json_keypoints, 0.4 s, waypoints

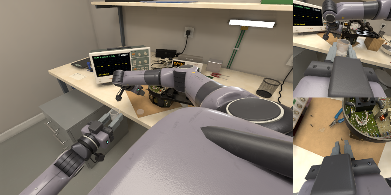R 493 -560 54, -5 -67 -74, -100 8 -1, 17. L 416 -296 126, 15 -99 0, -99 -15 -2, 35. Camera 108 -71 493, 46 -65 -61, -82 -58 0
{"right": {"points": [498.4, -479.8, 143.3, 510.9, -561.6, 54.4, 474.2, -558.6, 54.1]}, "left": {"points": [398.0, -177.2, 125.9, 389.2, -299.9, 125.6, 443.2, -291.6, 126.5]}}

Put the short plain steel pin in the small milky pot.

{"right": {"points": [501.8, -511.5, 107.7, 511.3, -595.3, 20.4, 474.6, -591.1, 20.2]}, "left": {"points": [398.1, -177.2, 125.8, 394.2, -299.2, 125.7, 438.1, -292.5, 126.5]}}
